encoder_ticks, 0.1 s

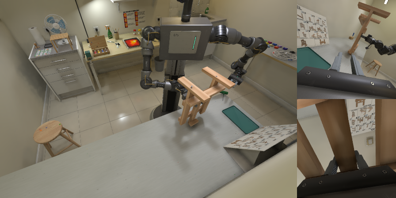R joints 27 8 -89 101 53 -23 13, 480 115 251, 83 56 1, -56 83 0, 48. L joints -32 76 -71 95 84 41 -106, 205 458 200, 81 -58 -7, -57 -80 17, 28. Torso joints 886. Base. Camera 1135 -186 975, -69 -6 -73, -7 100 -2
2351,2135,1037,3193,2651,1786,2198,48,1682,2914,1241,3132,2998,2511,840,28,886,0,0,2048

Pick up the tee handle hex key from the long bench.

2349,2136,1036,3191,2650,1782,2197,38,1578,2803,1364,3031,3009,2518,829,28,885,0,0,2048
